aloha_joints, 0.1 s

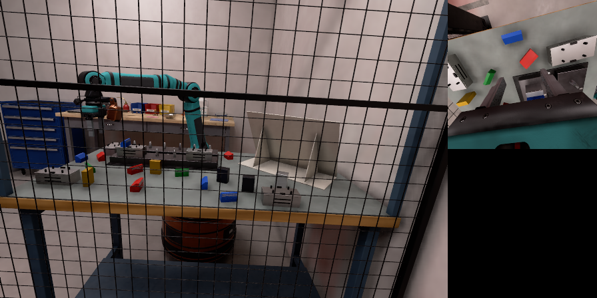R joints 51 9 83 0 88 -131, 497 -537 138, 0 1 -100, -98 18 0, 73. Base. Camera 1563 -170 346, -95 20 -25, 19 98 6
[0.890, 0.163, 1.445, 0.006, 1.540, -2.280, 0.66, 0.000, 0.000, 0.000]

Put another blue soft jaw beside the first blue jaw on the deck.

[0.938, 0.236, 1.383, -0.001, 1.524, -2.337, 0.66, 0.000, 0.000, 0.000]
